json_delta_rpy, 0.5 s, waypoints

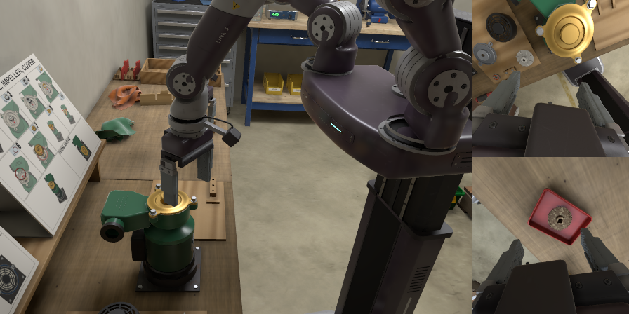R 334 -566 130, 1 0 -100, 83 -56 1, 94. L 449 72 283, 0 0 -100, -72 -70 0, 94. Base. Camera 531 716 732, -23 -83 -50, -97 23 6

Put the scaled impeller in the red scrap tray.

{"right": {"position": {"x": -2.7, "y": 2.4, "z": 7.7}, "rotation": {"roll": 0.4, "pitch": 0.2, "yaw": 0.0}}, "left": {"position": {"x": 0.4, "y": -0.5, "z": -0.1}}, "base": {"forward": 0.0, "left": -0.1, "turn_left": 0.0}}
